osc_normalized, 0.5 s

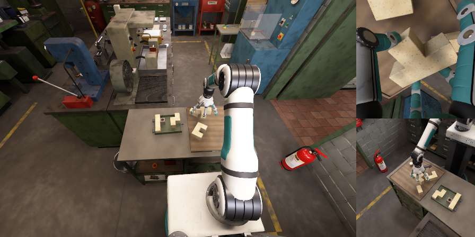R 659 -61 132, 0 0 -100, 99 -15 0, 83, tips 0 -49 147, 90 -29 145, 29 40 146, -29 40 147, -89 -29 145. Base. Camera 18 181 894, 60 -4 -80, -7 -100 0

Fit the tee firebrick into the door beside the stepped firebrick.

[0.037, 0.532, -0.001, -0.003, -0.005, 0.120, 0.14, 0.000, 0.000, 0.000, 0.000, 0.000, 0.000, 0.007, -0.001, 0.000, -0.007, -0.001, 0.000, 0.000, 0.000, 0.000, 0.000, 0.000, 0.000]
